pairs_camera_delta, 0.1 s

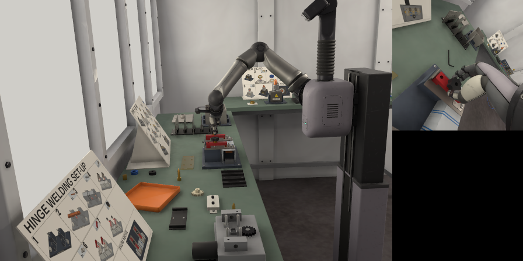R 86 5 1711, 5 97 25, 5 -25 97, 24, tips 9 21 104, 20 57 105, 3 58 105, -8 36 47. Base. Camera 1403, -5 -97 -25

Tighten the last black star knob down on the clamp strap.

position x=+1 y=+0 z=+0 rotation rx=+0.3 ry=+7.3 rz=+1.8 grip=-15 thumb thumb_x=+11 thumb_y=+35 thumb_z=-16 index index_x=-3 index_y=-19 index_z=-7 middle middle_x=+1 middle_y=-17 middle_z=-7 ring ring_x=+0 ring_y=+0 ring_z=+0 | base forward=+0 left=+0 turn_left=+0.0
